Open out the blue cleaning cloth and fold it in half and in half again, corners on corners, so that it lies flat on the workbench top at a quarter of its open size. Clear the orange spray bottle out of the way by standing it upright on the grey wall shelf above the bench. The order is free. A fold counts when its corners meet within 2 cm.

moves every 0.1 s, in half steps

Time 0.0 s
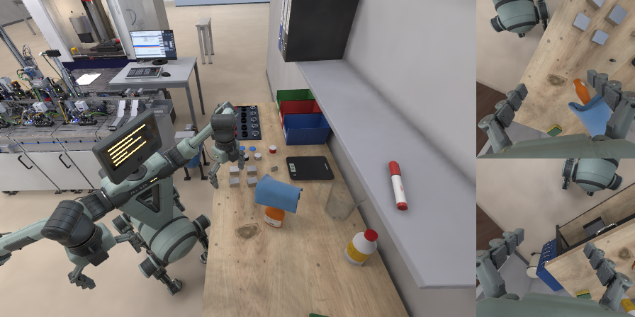C544 R408655303500600500571500570116e333633303 L485651379500600500571500571116e481629455

hold
E505510
E516531
E527554
E532563
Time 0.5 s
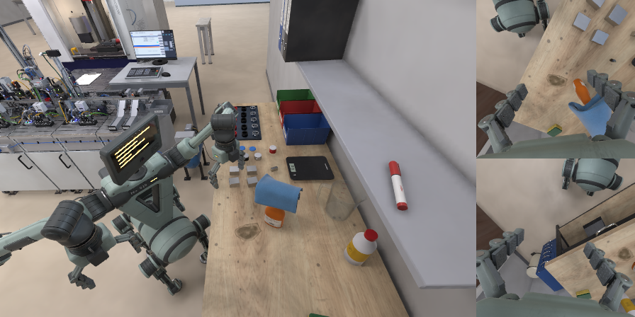C544 R408655303500600500571500570116e333633303 L485651379500600500571500571116e481629455

E525550
hold
hold
hold
hold
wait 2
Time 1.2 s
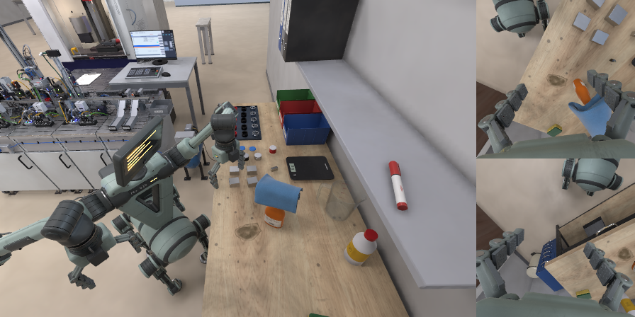C544 R408655303500600500571500570116e333633303 L485651379500600500571500571116e481629455

hold
R500494500e500494500 L500494500e500494500
R500480500e500480500 L500480500e500480500
R500462500e500464500 L500462500e500464500
R500452500e503456501 L500452500e499456498
R500450500e503456501 L500450500e497456497
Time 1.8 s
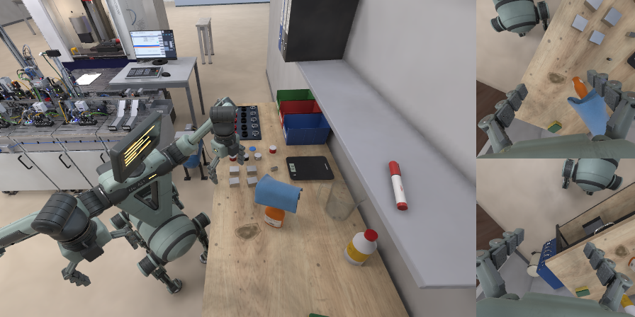C544 R408648303500600500571500570116e333626304 L485643379500600500571500571116e481622454

R500454500e503458501 L500454500e497458499
R500464500e497462499 L500464500e501462502
R500480500e495470497 L500480500e504470505
hold
hold
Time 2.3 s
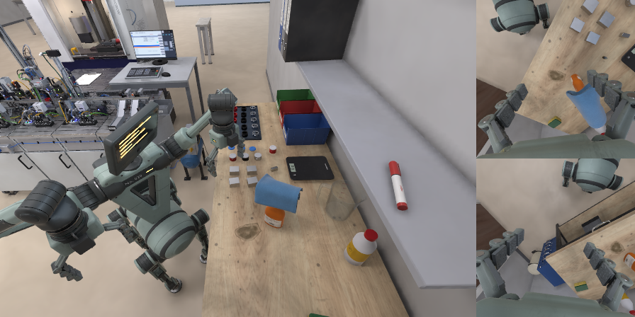C544 R408640303500600500571500570116e333617303 L485635379500600500571500571116e481613455

hold
hold
hold
L521500493499494496495e493492498
L547500484498488494486e489488493
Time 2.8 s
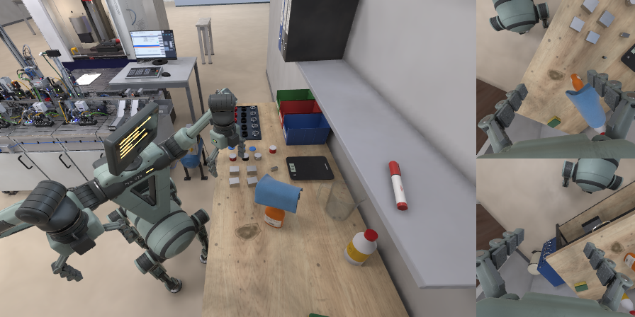C544 R408640303500600500571500570116e333617303 L487635379501600500570500572116e481612455

L570500477495484491500e495492485
L588502473492480488477e501498478
L596504470492478488500e503502472
L597502470492478488472e503504465
L595500469491476486500e505504465
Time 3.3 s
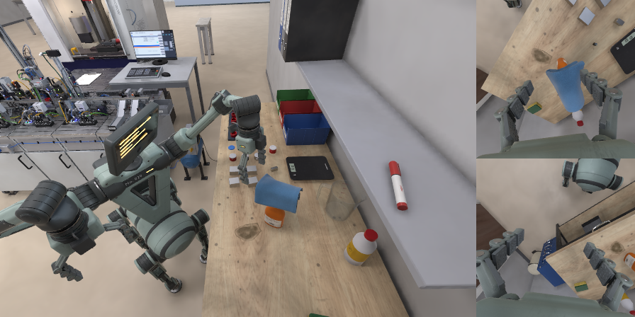C544 R408640303500600500571500570116e333617304 L510636372510599495555499584089e481612448

L592502472491478486491e505506463
L573502478492484490500e503506470
L549502484493488492500
L527500491
hold
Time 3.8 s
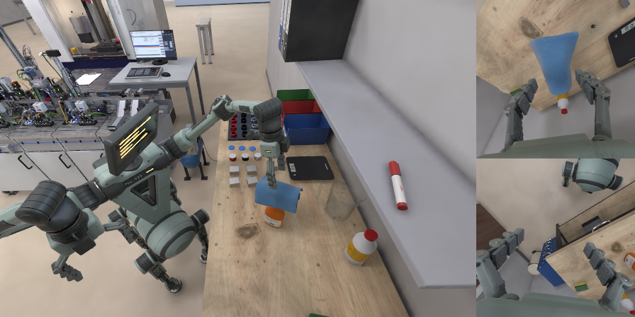C544 R408640303500600500571500570116e333617303 L527636366518598491542500591080e482613440

hold
hold
L502512499
L504528499500500500497
L506538500
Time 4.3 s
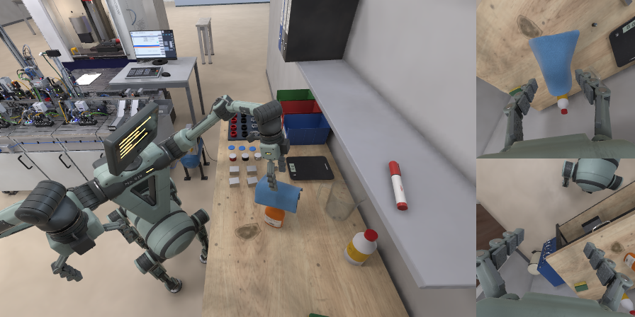C544 R408640303500600500571500570116e333617303 L528639366519598491542500591080e483614441

L506538500500498500495
L504534499
L504528499
L502516499
hold
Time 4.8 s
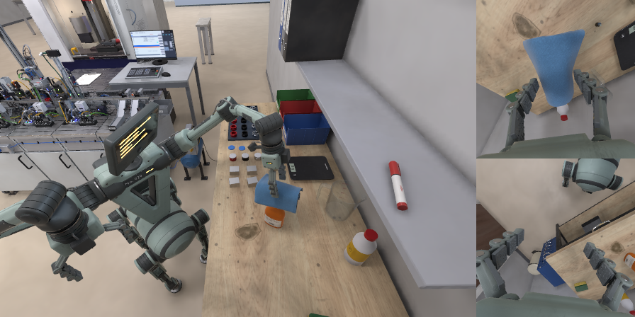C544 R408640303500600500571500570116e333617303 L529647366519598491542500591075e485617444

hold
L500498500500500500460
L500500500500500500460
L500500500500500500460
hold
hold
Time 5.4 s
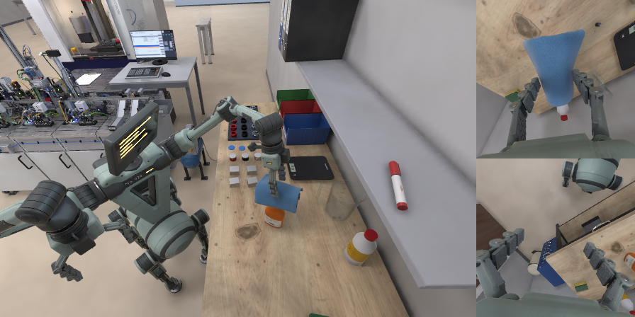C544 R408640303500600500571500570116e333617303 L529647366519598491542500591063e485617444

L500500500500500500460
L500500500500500500490
L500500500500500500490
L500502500500500500490
L502504499502500499490
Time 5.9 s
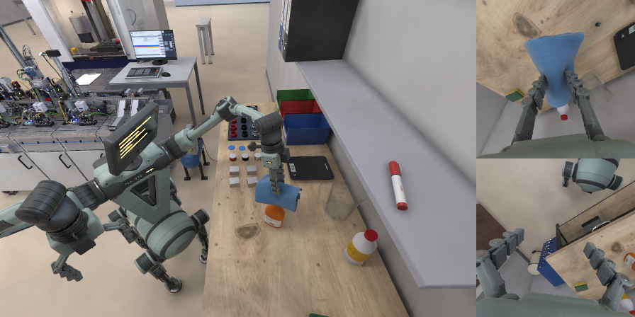C544 R408640303500600500571500570116e333617303 L529647366519598491542500591045e485617444

L502504499503500501490
L500502500501500502490
L500500500500500500490
L501502502500500500490
L502508499500500500490
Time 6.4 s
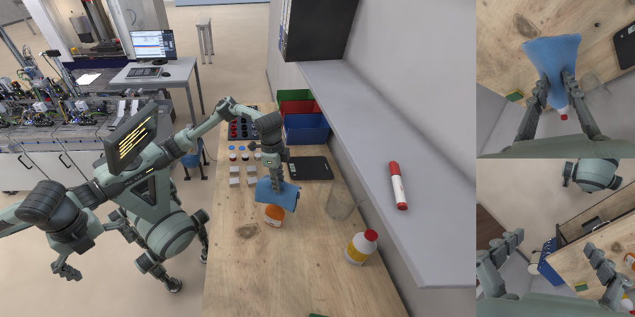C544 R408640303500600500571500570116e333617303 L529646366519598491542500591026e485617444

L502508499500500500490
L502506499500500500490
L502510499501500502490
L502510499501500502490
L502508499500500500490
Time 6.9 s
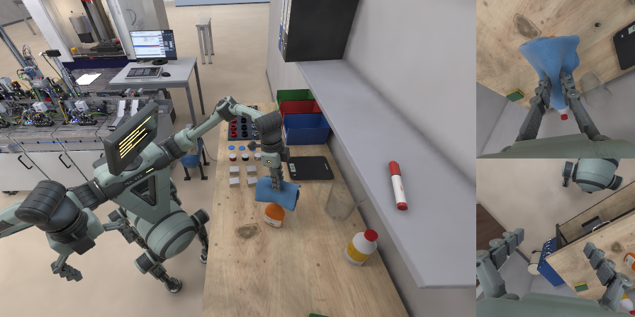C544 R408640303500600500571500570116e333617303 L529646366519598491542500591018e485617444

L504510499502500499491
L504510499503500501492
L502510499501500502492
L502510499500500500492
L504510499500500500493
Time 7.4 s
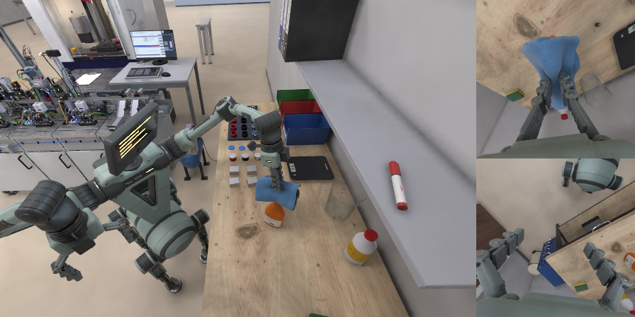C544 R408640303500600500571500570116e333617303 L528646366519598491542500591014e485617444

L504510499
hold
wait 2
L504494499
L504476501503500501500
L502462499
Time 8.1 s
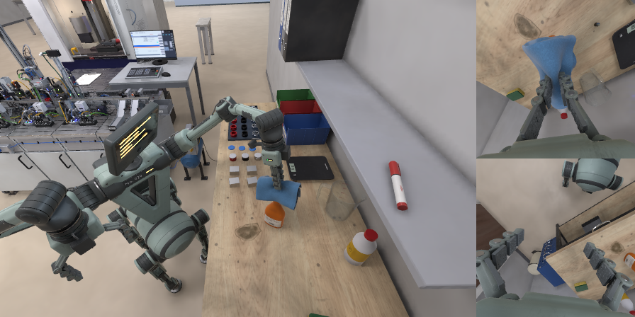C544 R408640303500600500571500570116e333617303 L529643366518598491542500591014e484617442

L496452501500496500500e480478479
L487446504500490500500
L480446509498484501500
L477456508497484499500
L481468506498486501500
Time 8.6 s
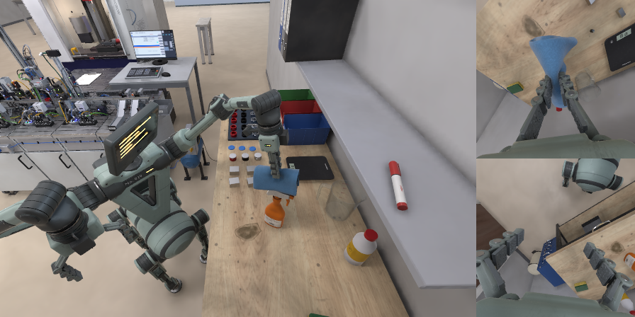C544 R408640303500600500571500570116e333617303 L525630367519598492533501594014e479611439

L489484504498490501500
hold
L501500502
L501500502501498502500
L500500500
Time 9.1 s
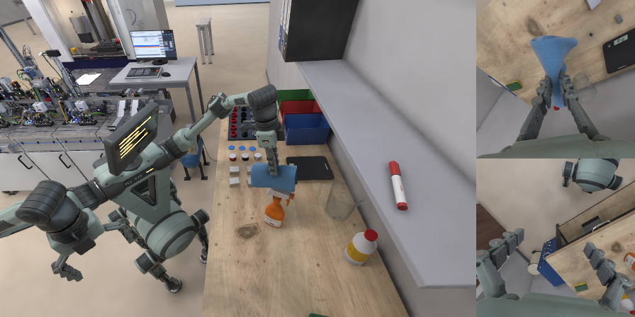C544 R408640303500600500571500570116e333617303 L524628368519598492530502595014e478610438

L499500498500498500500
L500500500
hold
hold
hold
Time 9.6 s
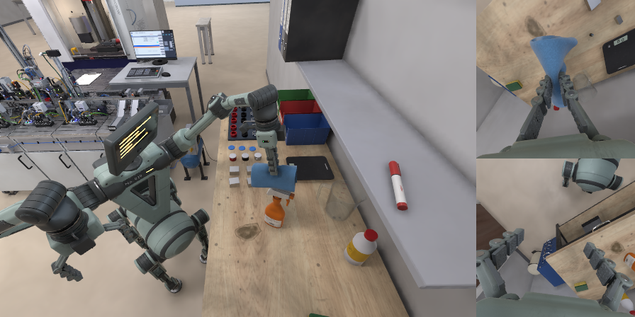C544 R408640303500600500571500570116e333617303 L524628368519598492529502596014e478610438

L478500503498480501500
L452502507498460501500
L426502512497444499500e478476530
L411504512496430499500e470470531
L408514514495424497500e470472529
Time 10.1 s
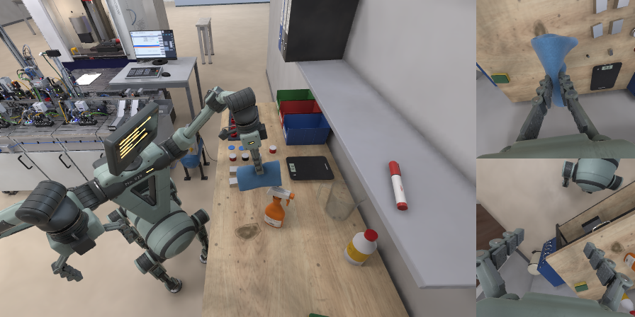C544 R408640303500600500571500570116e333617303 L509629370522597498490504599014e474605445

L412530514495424497500e473476526
L422554511494428494500e477482527
L434574509493432492500
L444584508491436490500e501502515
L449590506490440489500e517514507
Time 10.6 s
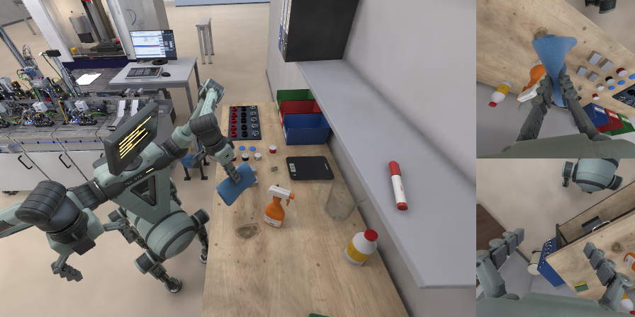C544 R408640303500600500571500570116e333617303 L490642373528596508436512576014e469601452

L451592506490442489500e518514496
L451590506487442487500e513510489
L451588506487444485500e509508482
L453584505487448485500e500500475
L461568504490458489500e500500475
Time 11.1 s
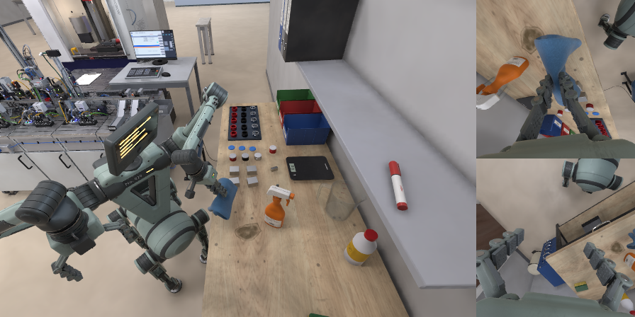C544 R408640303500600500571500570116e333617303 L475670375536592515409531528013e472603448

L474548504491468492500e510508478
L488524502494482496500e511508488
L496506501
hold
hold
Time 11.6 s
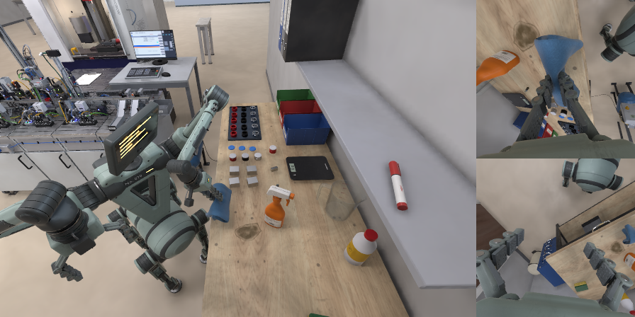C544 R408640303500600500571500570116e333617303 L471677375538591517408536514013e473605444

hold
hold
hold
hold
hold
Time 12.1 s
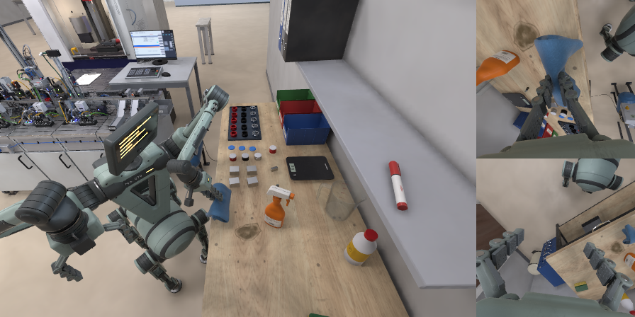C544 R408640303500600500571500570116e333617303 L471676375538591517408535514013e473605444

hold
hold
hold
hold
hold
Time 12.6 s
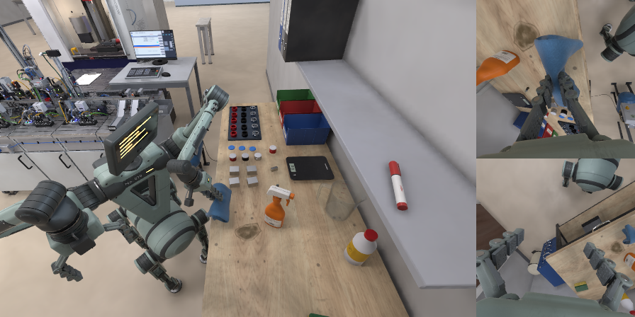C544 R408640303500600500571500570116e333617303 L471676375538591517408535514013e473605444

L502524499494498496500
L506548500491498490500
L518560503489500487500
L528558501489500487500e532530500
L544542500492500488500e535536503
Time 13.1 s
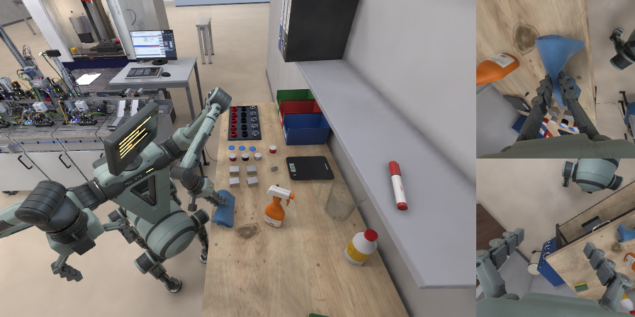C544 R408640303500600500571500570116e333617303 L475688376545588511411544511013e477608444

L557524500497500491500e524524509
L555518501e518518511
L544518500499498498500e516516510
L521518499499498504500e513516508
L498516501498500513500e511514509
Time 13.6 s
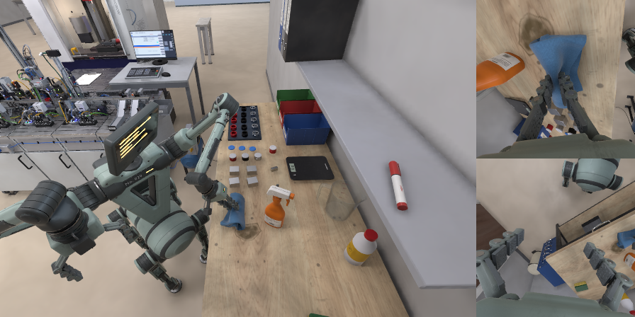C544 R408640303500600500571500570116e333617303 L487695376546588510412545511013e483615447

L491514499498500520500
L494514500499498523500
L498514501501498527500
L500512500499498528500
L498508501500498525500
